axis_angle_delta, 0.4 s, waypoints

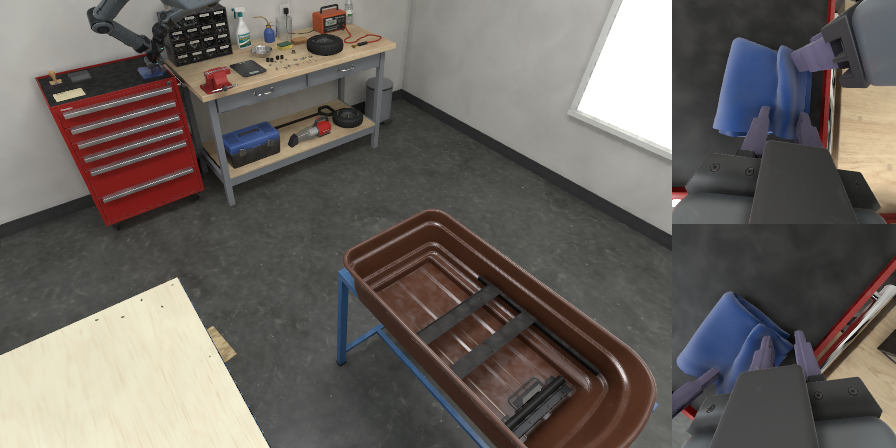R 564 -74 997, 36 19 -91, 46 -89 0, 30. L 478 -11 995, 55 -31 -78, -40 -91 8, 38. Base. Camera -1779 1496 2049, 40 -62 -68, -84 -55 0

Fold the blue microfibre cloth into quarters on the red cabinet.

right position: 0.1 -0.2 0.0; rotation: -0.12 -0.40 -0.91 0.5
left position: 0.0 0.0 0.0; rotation: 0.21 -0.91 0.37 0.2; gripper: 3.8
base: 0.0 0.0 0.0
